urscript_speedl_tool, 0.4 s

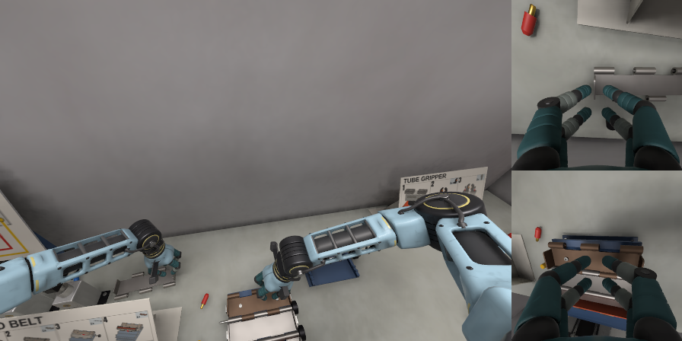R 39 646 184, -24 97 -4, 96 25 15, 14, tips 19 -15 131, 19 15 131, -19 16 131, -19 -15 131. L -311 694 267, 0 100 0, -97 0 -23, 15, tips 19 16 131, 19 -15 131, -19 -15 131, -19 15 131. Base. Camera 771, 0 66 75, 100 0 0

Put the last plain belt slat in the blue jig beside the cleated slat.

speedl(in_tool([0.003, -0.003, 0.002, 0.00, 0.00, 0.00]), a=5) # right
rq_move(223) # right
set_thumb([0.000, 0.000, 0.000]) # right
set_index([0.000, 0.000, 0.000]) # right
set_middle([0.000, 0.000, 0.000]) # right
set_ring([0.000, 0.000, 0.000]) # right
speedl(in_tool([0.001, -0.006, 0.029, 0.00, 0.00, 0.00]), a=5) # left
rq_move(221) # left
set_thumb([0.000, 0.000, 0.000]) # left
set_index([0.000, 0.000, 0.000]) # left
set_middle([0.000, 0.000, 0.000]) # left
set_ring([0.000, 0.000, 0.000]) # left
set_base([0.000, 0.000, 0.000])
